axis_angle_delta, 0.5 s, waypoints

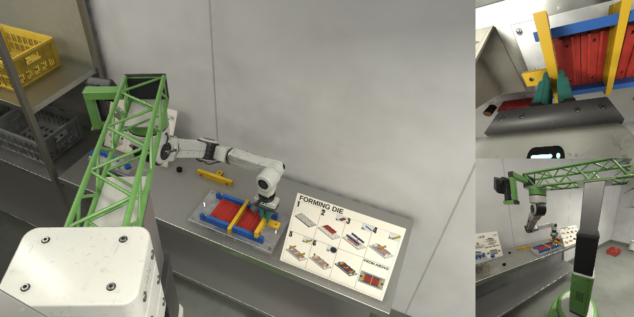R 365 -418 97, -1 1 -100, 46 89 0, 16. Base. Camera -845 -316 1475, 76 1 -65, 0 -100 -1

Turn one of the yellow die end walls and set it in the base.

position: 0.1 -0.1 -1.2; rotation: -0.85 0.04 -0.52 0.2; gripper: 0.0
base: 0.0 0.0 0.0
